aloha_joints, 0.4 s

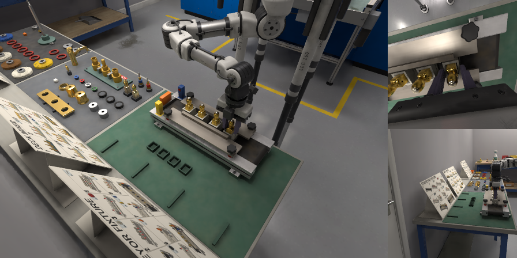R joints 54 84 -92 132 84 -93 -101, 586 77 113, 0 0 -100, 1 100 0, 36. Torso joints 685. Base. Camera 1120 324 715, -54 -42 -73, -61 79 0
[0.940, 1.465, -1.603, 2.312, 1.467, -1.619, -1.755, 0.33, 0.685, 0.000, 0.000, 0.000]

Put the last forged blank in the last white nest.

[0.937, 1.481, -1.564, 2.315, 1.505, -1.638, -1.752, 0.33, 0.685, 0.000, 0.000, 0.000]
